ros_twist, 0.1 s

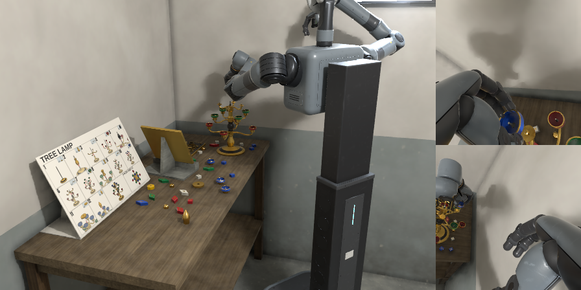R 422 -291 643, 0 1 -100, 99 16 1, 58, tips 17 10 123, 27 84 124, 6 84 124, -13 40 66. L 729 -16 330, 1 0 -100, -100 7 -1, 32, tips 17 -23 123, 26 -71 124, 6 -72 125, -14 -43 56. Base. Camera -1132 1182 810, 81 -48 -34, -51 -86 -2

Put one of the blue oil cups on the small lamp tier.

right_twist: {linear: {x: 0.000, y: 0.000, z: 0.000}, angular: {x: 0.00, y: 0.00, z: 0.00}}
right_gripper: {position: 0.057}
right_thumb: {thumb_x: 0.000, thumb_y: 0.000, thumb_z: 0.000}
right_index: {index_x: 0.000, index_y: 0.000, index_z: 0.000}
right_middle: {middle_x: 0.000, middle_y: 0.000, middle_z: 0.000}
right_ring: {ring_x: 0.000, ring_y: 0.000, ring_z: 0.000}
left_twist: {linear: {x: -0.007, y: -0.006, z: -0.045}, angular: {x: 0.04, y: -0.09, z: 0.00}}
left_gripper: {position: 0.017}
left_thumb: {thumb_x: 0.000, thumb_y: 0.000, thumb_z: 0.000}
left_index: {index_x: 0.000, index_y: 0.000, index_z: 0.000}
left_middle: {middle_x: 0.000, middle_y: 0.000, middle_z: 0.000}
left_ring: {ring_x: 0.000, ring_y: 0.000, ring_z: 0.000}
cmd_vel: {linear: {x: 0.000, y: 0.000}, angular: {z: 0.00}}
